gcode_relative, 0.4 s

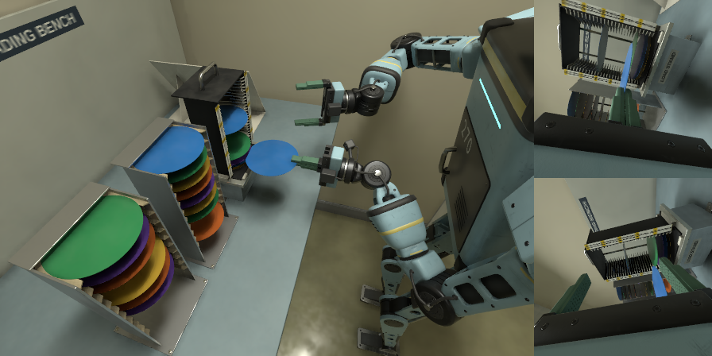R 505 -141 260, 93 37 0, 0 0 -100, 110. L 474 13 185, 100 -1 0, 0 0 -100, 0. Base. Camera 361 543 694, 24 -64 -73, -95 -31 -4

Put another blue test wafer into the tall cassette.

T2 G91 G1 X48.9 Y-31.0 Z0.0
